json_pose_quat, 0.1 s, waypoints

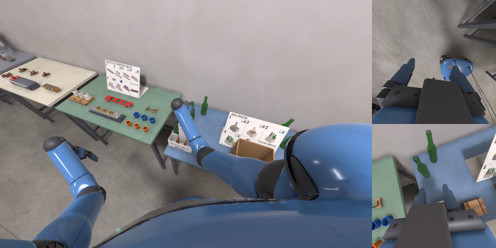R 684 -218 325, 43 -46 -78, -73 -68 0, 45. L 521 481 253, 0 0 -100, 0 -100 0, 94. Base. Head -16 54. Camera 101 -21 988, 57 -17 -80, -28 -96 0
{"right": {"position": [0.684, -0.218, 0.325], "rotation": [0.133, 0.864, -0.378, 0.306], "gripper": 0.045}, "left": {"position": [0.521, 0.481, 0.253], "rotation": [0.000, 1.000, 0.000, 0.000], "gripper": 0.094}, "base": [0.000, 0.000, 0.000], "head": [-0.285, 0.935]}

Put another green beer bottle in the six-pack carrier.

{"right": {"position": [0.685, -0.248, 0.323], "rotation": [0.141, 0.854, -0.401, 0.299]}, "base": [0.001, 0.000, 0.001]}
